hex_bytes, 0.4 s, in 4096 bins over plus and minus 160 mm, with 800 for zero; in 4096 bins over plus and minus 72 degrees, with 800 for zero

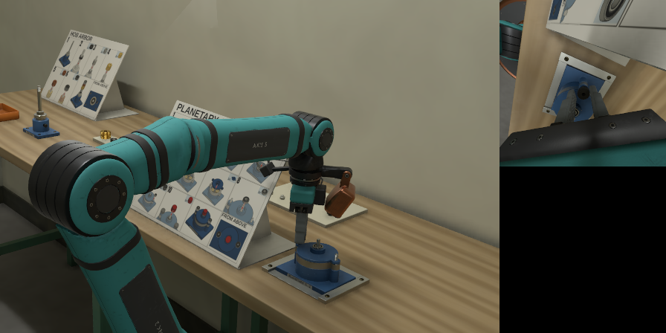R 140 615 1327, 0 100 0, 17 0 98, 27. Base. Camera 696, 2 33 94, 100 -5 0

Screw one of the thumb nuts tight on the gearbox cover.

7FA8058027FF80439AC22800800800
